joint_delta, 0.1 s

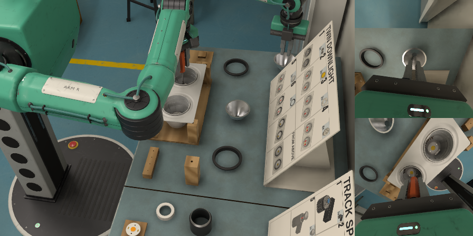R joints 88 10 -84 101 -92 96 -49, 490 69 946, 2 -1 -100, -65 -76 -1, 25. L joints 84 20 -79 42 -100 91 -78, 806 252 881, 0 0 -100, 98 -17 0, 9. Torso joints 568. Base. Camera 738 -957 1868, -18 65 -74, 98 19 -6

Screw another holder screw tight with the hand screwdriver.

R499499499499499500539475 L500500500499500500500501 B500500500
